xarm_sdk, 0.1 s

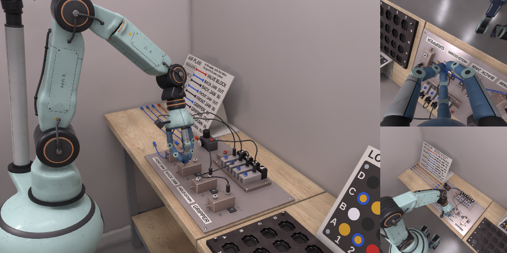R 307 -172 152, -10 -40 -91, 23 88 -41, 8, tips 0 -8 147, 12 7 151, -13 7 150. Camera -279 -1015 755, 53 73 -44, 81 -59 -2
arm.set_servo_cartesian([306.6, -171.6, 152.3, -155.5, -0.1, 165.6])
arm.set_gripper_position(51)
arm.move_thumb(0.0, -7.7, 146.9)
arm.move_index(12.2, 6.8, 150.7)
arm.move_middle(-13.2, 7.3, 150.4)

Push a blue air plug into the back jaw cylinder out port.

arm.set_servo_cartesian([312.9, -165.1, 158.8, -161.6, 0.2, 164.6])
arm.set_gripper_position(0)
arm.move_thumb(0.0, -7.8, 147.5)
arm.move_index(8.3, 5.7, 149.3)
arm.move_middle(-9.7, 5.6, 149.0)
